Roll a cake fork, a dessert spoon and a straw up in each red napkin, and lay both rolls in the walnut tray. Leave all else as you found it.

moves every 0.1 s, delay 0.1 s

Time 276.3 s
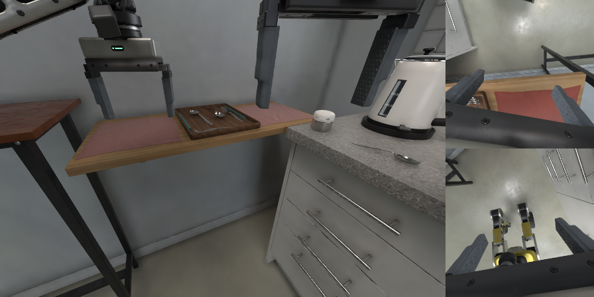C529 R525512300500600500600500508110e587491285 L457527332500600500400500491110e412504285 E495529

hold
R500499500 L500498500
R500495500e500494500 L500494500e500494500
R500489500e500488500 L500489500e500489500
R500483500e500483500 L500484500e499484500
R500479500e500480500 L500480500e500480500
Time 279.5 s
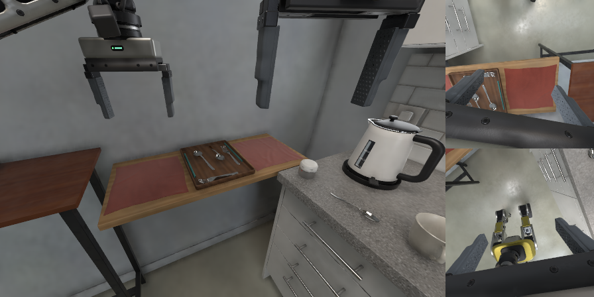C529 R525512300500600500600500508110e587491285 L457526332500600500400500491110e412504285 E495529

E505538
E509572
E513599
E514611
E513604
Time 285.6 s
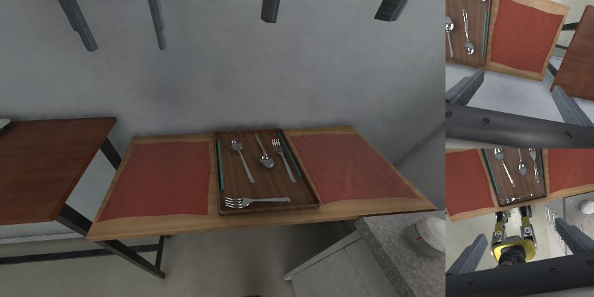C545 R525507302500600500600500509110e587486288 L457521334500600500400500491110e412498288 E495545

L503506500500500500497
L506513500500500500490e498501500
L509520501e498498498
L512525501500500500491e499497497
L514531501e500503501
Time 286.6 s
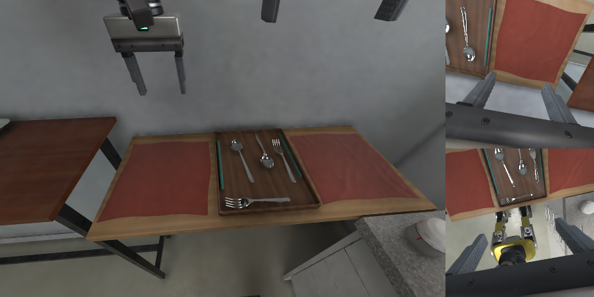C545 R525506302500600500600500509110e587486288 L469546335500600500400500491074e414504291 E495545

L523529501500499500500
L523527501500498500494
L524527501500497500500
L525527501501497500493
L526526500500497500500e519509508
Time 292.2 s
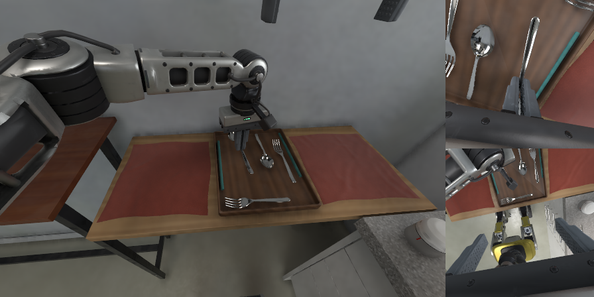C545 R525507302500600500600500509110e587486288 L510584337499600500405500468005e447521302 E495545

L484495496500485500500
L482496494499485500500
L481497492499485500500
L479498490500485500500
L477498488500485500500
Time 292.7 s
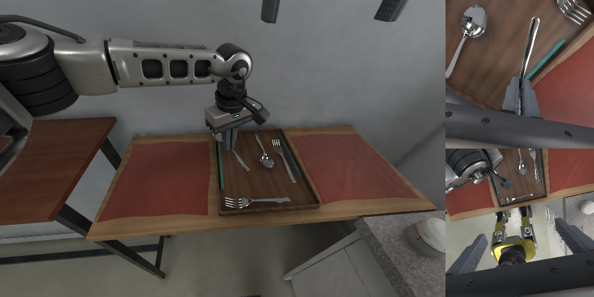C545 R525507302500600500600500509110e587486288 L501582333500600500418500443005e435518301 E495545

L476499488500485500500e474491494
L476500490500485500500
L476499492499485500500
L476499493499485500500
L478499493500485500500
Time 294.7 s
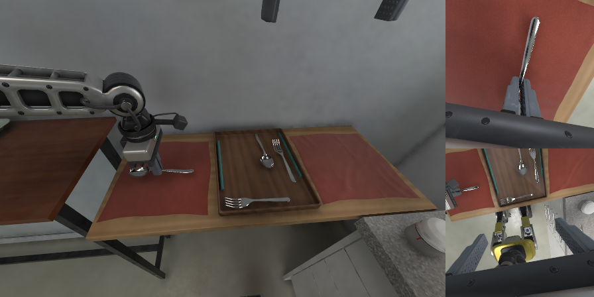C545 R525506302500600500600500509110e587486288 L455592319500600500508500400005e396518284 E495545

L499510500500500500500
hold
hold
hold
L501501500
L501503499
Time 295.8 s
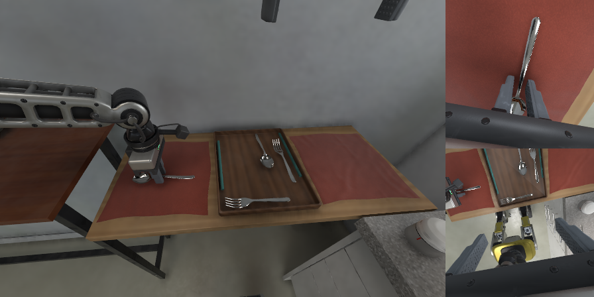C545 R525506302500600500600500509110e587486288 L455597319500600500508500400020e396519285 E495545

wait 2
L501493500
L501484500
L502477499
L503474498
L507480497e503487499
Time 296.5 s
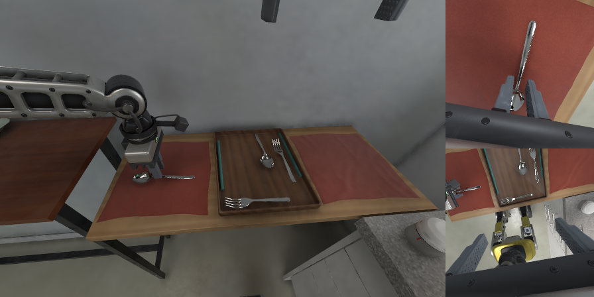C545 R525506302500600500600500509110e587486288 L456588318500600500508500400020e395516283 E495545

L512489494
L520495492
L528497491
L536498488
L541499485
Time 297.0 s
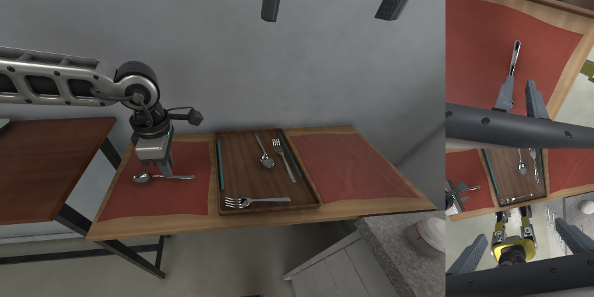C545 R525506302500600500600500509110e587485288 L469584314499600500508500400020e404512288 E495545

L544500484
L545501485e537495517
L544501487
L542500488500500499503
L539500489
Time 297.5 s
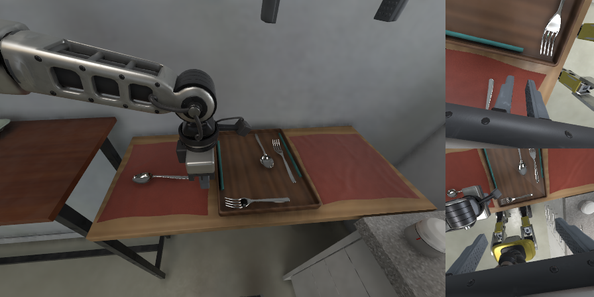C545 R525507302500600500600500509110e587486288 L492585306499600500508500400023e423511297 E495545

L536501491500500500496
L535502492
L535504493500500499500
L534505494
L531505495
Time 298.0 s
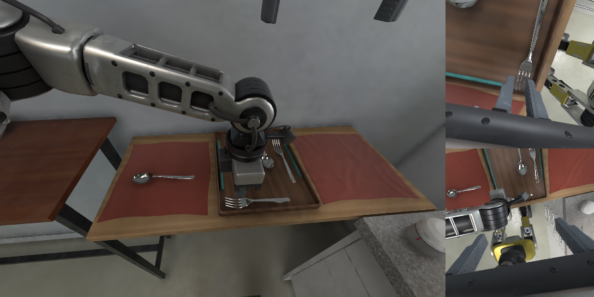C545 R525507302500600500600500509110e587486288 L512586302500600499508499400019e442513300 E495545

L524504497
L515503498500500500503
L507502499
L502501500501500499496
hold
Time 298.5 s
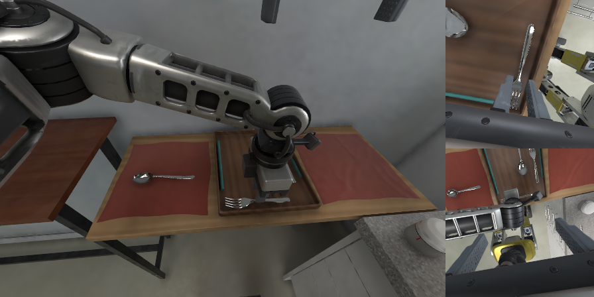C545 R525507302500600500600500509110e587486288 L520588301500600500508500400022e450514300 E495545

L500499501500500500500
hold
L500500500
hold
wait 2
L500502500
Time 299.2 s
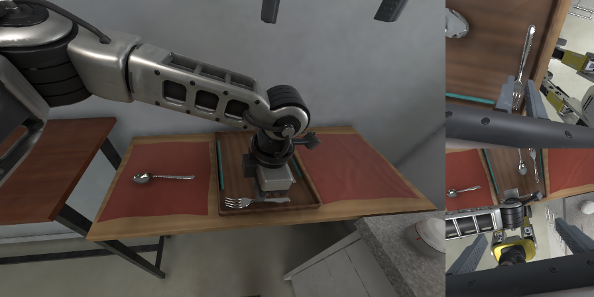C545 R525507302500600500600500509110e587486288 L520587301500600500508500400018e450514300 E495545

L500505500
L500509499500501500500
L500512499
L500514499500501500500
L500514499500501500500
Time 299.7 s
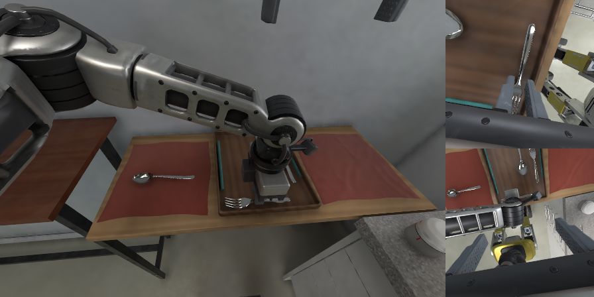C545 R525507302500600500600500509110e587486288 L519593301500600500507500400018e450517301 E495545

L500511499
L500508500
hold
hold
hold
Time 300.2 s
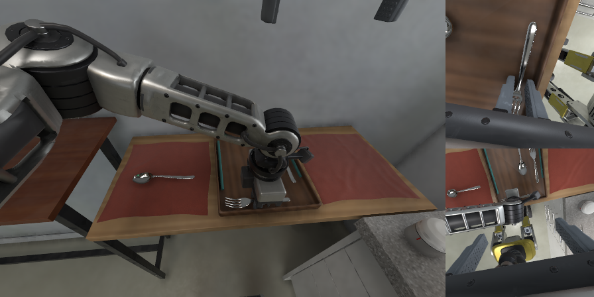C545 R525507302500600500600500509110e587486288 L519596301500600500506500400018e451519301 E495545

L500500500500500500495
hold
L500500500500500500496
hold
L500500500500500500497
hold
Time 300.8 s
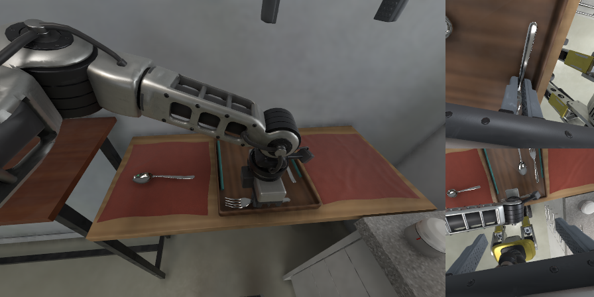C545 R525507302500600500600500509110e587486288 L519596301500600500506500400007e451519301 E495545

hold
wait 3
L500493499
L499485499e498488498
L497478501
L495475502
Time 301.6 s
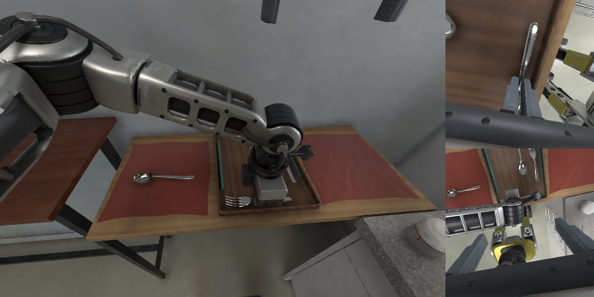C545 R525507302500600500600500509110e587486288 L519592300500600500506500400008e450515301 E495545

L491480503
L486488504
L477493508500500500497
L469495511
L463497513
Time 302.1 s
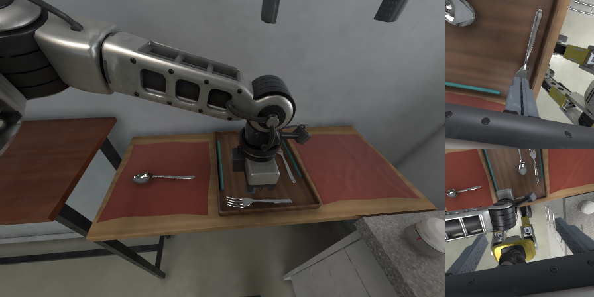C545 R525507302500600500600500509110e587486288 L511584303500600500506500400000e438511300 E495545

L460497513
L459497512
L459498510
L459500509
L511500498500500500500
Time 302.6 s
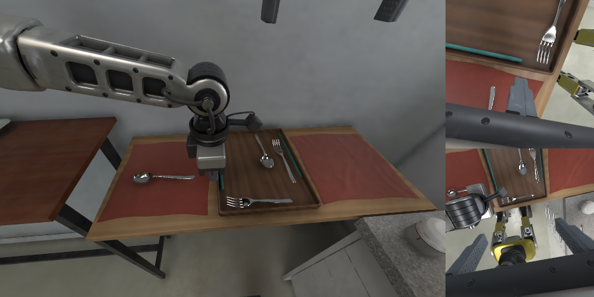C545 R525507302500600500600500509110e587486288 L489582310501600500506500400000e417511295 E495545

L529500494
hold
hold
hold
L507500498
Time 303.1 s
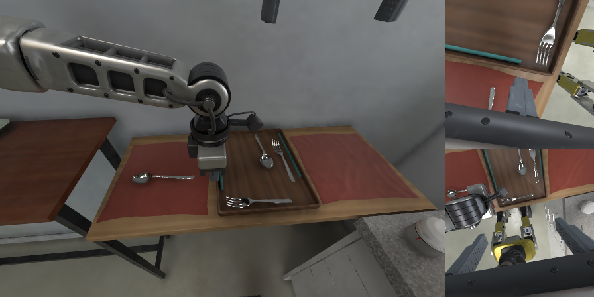C545 R525507302500600500600500509110e587486288 L494582308501600500506500400000e424511297 E495545

L516501496500500500514
L524502492500500500508
L530503489500500500510
L533504489
L534505490500500500505
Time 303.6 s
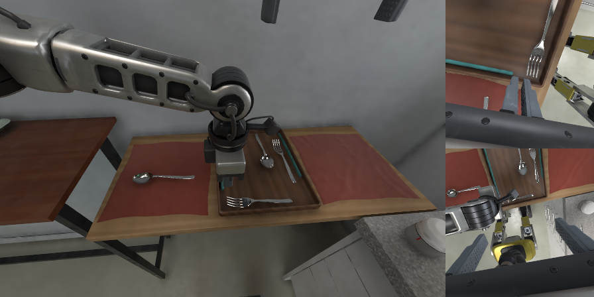C545 R525507302500600500600500509110e587486288 L505583305500600500506500400013e436512300 E495545

L532507491
L528510491e529502500
L520516493e523505500
L513521496e516510501
L506520498e508512502
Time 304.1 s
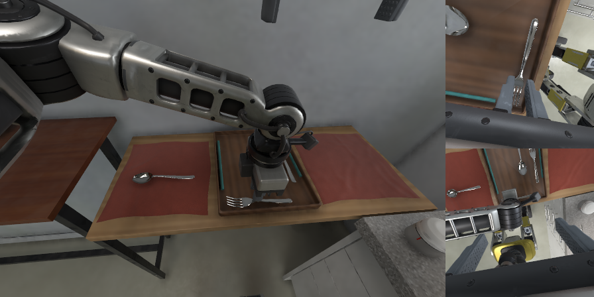C545 R525507302500600500600500509110e586486288 L519590300500600500506500400018e450515301 E495545

L502516500
L500509500
hold
hold
hold
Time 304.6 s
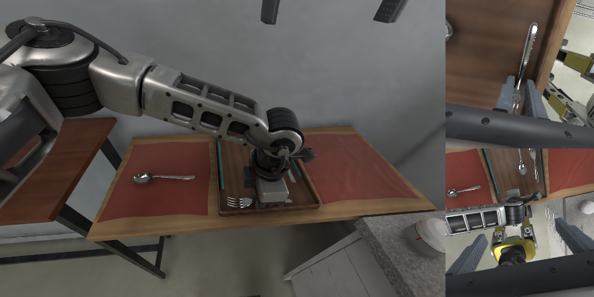C545 R525507302500600500600500509110e587486288 L520596300501600500506500400018e451518301 E495545

L500500500
L500501500
L500502500
L500503500
hold
L500502500
L500503500
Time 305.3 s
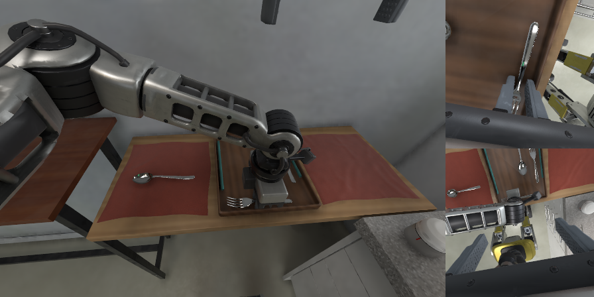C545 R525507302500600500600500509110e587486288 L520597300501600500506500400018e451519301 E495545

L500503501
L500502501
L500502500
L500502500
L500503501
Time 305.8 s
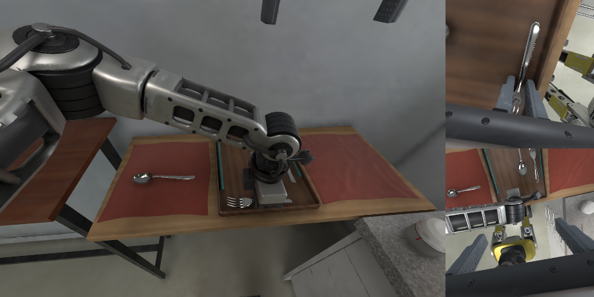C545 R525507302500600500600500509110e587486288 L520598300501600500506500400018e452520301 E495545

L500500500
hold
hold
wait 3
L500500501500500500494
hold
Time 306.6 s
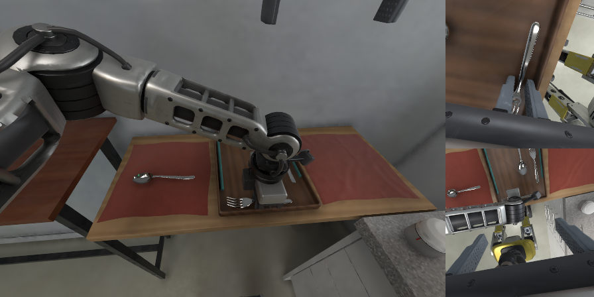C545 R525507302500600500600500509110e587486288 L520598300501600500506500400017e452520301 E495545

L500499500500500500496
hold
L500499500500500500497
hold
hold
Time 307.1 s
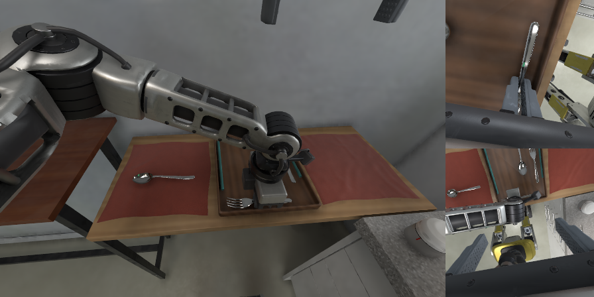C545 R525507302500600500600500509110e587486288 L520598300500600500506500400007e452519301 E495545

hold
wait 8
L501494500
L501486500
L501478499
L499474499
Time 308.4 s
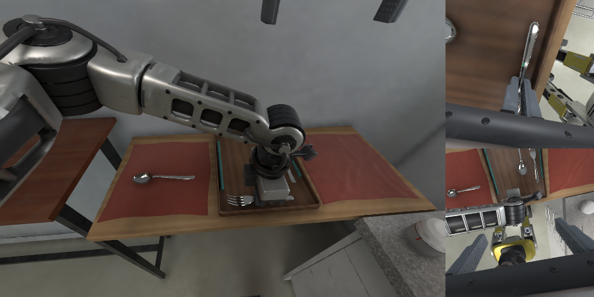C545 R525507302500600500600500509110e587486288 L521592300501600500506500400007e451517301 E495545

L494478501
L488487503
L479492506
L471494509
L463496512
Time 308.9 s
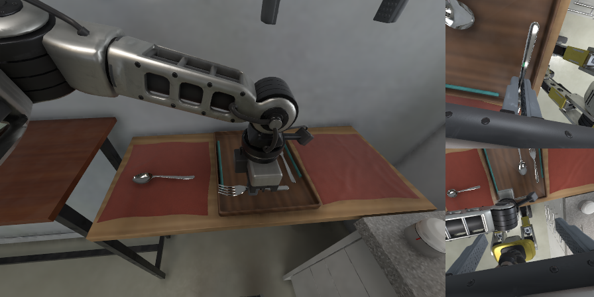C545 R525507302500600500600500509110e587486288 L512584303501600500506500400007e441512300 E495545

L458497515
L457496514
L457496512
L458498512
L459500512
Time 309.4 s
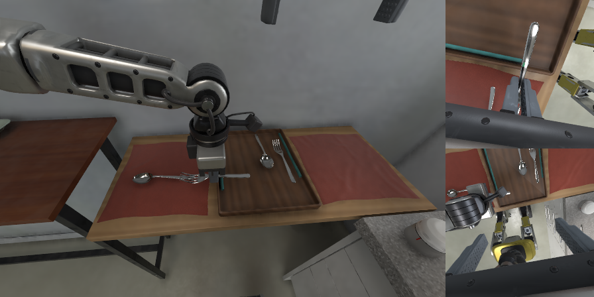C545 R525507302500600500600500509110e587486288 L489583310501600500506500400007e419512296 E495545

L458501511500499501500e468499486
L456502511e466500483
L455502511e465503481
L455503510e469505481
L462504508e475504483
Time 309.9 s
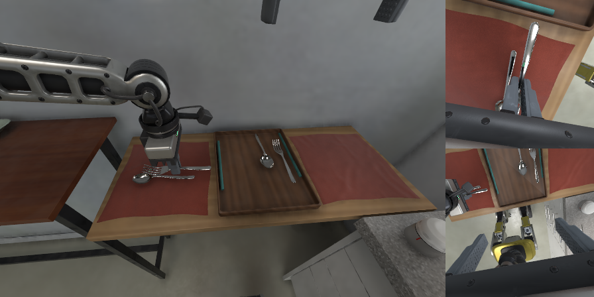C545 R525507302500600500600500509110e587486288 L465584316500600500507500400007e400513286 E495545

L471505506500499501500
L482507504
L491511502
L497514500
L500514499
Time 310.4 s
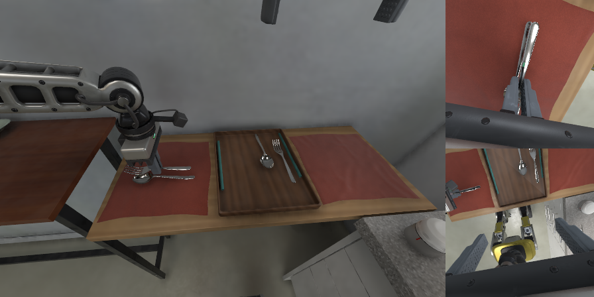C545 R525507302500600500600500509110e587486288 L456589318500600500508500400007e395516283 E495545

L501508499
hold
L500500500
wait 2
L500503502
L499506503
L499506503
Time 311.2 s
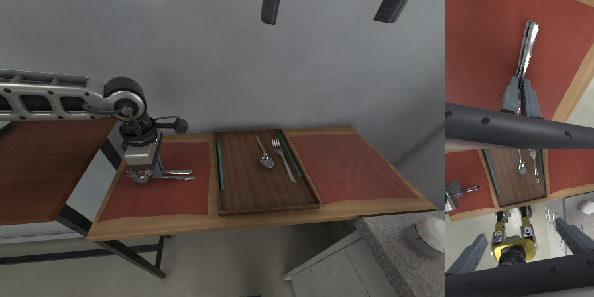C545 R525507302500600500600500509110e587486288 L456592318500600500508500400007e395518284 E495545

L500504503
hold
L500501500
hold
L500500500
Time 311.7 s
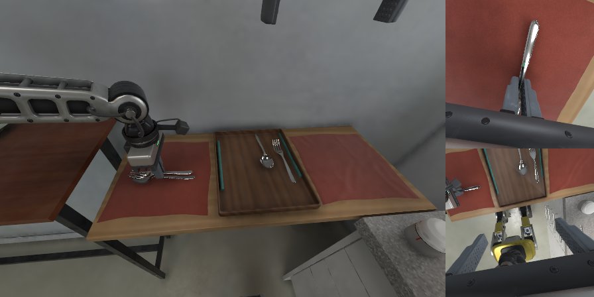C545 R525507302500600500600500509110e587486288 L456594319500600500508500400007e396519284 E495545

hold
hold
L500500500500500500506
hold
hold
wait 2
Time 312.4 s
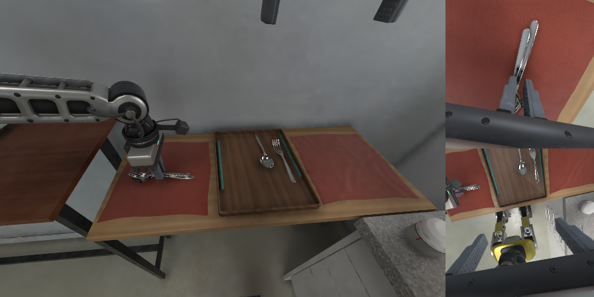C545 R525507302500600500600500509110e587486288 L456594319500600500508500400013e396519284 E495545

hold
hold
hold
hold
hold
L500493500500500500504
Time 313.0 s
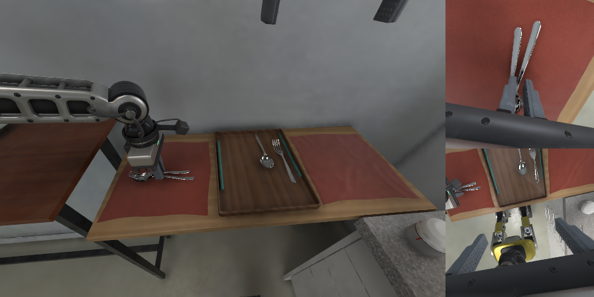C545 R525507302500600500600500509110e587486288 L456594319500600500508500400013e396519284 E495545

L500485500
L501477500
L501475500500501500500
L503482501499507500500
L506491502499513500500
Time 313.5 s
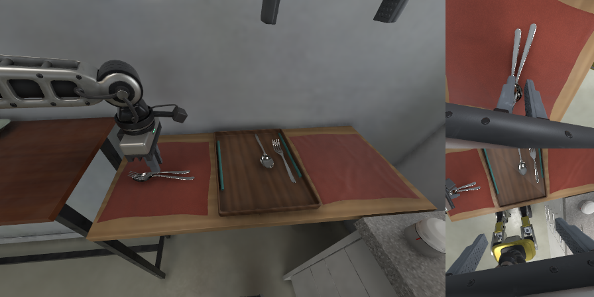C545 R525507302500600500600500509110e587486288 L456583319500600500504500400017e395515283 E495545

L510497503500515500504
L512499504500516500500
L515499505500516500500e513496509
L517499505500515500500e515497510
L519498506500515500500e516500511
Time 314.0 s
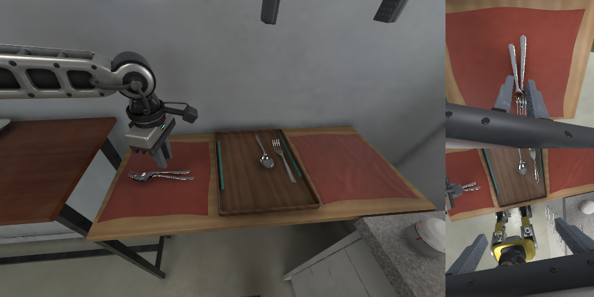C545 R525507302500600500600500509110e587486288 L463582321499600500475500403021e401514287 E495545

L520499506500516500500e516501511
L520499507500516500500
L519499507500515500504
L520499506500515499500
L520499505500516499500
